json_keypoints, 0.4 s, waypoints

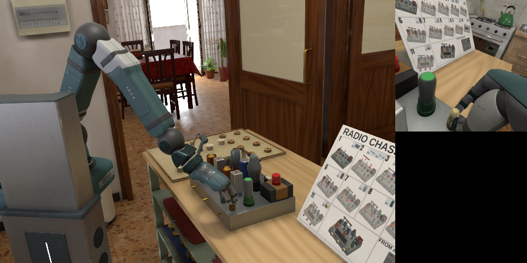R -38 -529 904, 32 -33 -89, -71 -70 0, 2, tips 13 35 124, 16 58 125, 7 45 63. Base. Camera -944 -661 1422, 92 21 -32, 20 -98 -8
{"arm": {"points": [-76.4, -489.1, 1010.9, -30.0, -521.4, 904.4, -45.3, -536.5, 904.5], "thumb": [12.7, 35.1, 123.6], "index": [15.8, 58.3, 125.3], "middle": [6.8, 45.0, 62.6]}, "base": [0.0, 0.0, 0.000]}

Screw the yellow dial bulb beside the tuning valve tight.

{"arm": {"points": [-77.0, -487.5, 1009.3, -29.7, -522.7, 904.3, -44.6, -536.8, 904.3], "thumb": [22.8, 49.2, 119.4], "index": [18.1, 43.8, 120.1], "middle": [6.8, 45.0, 63.4]}}
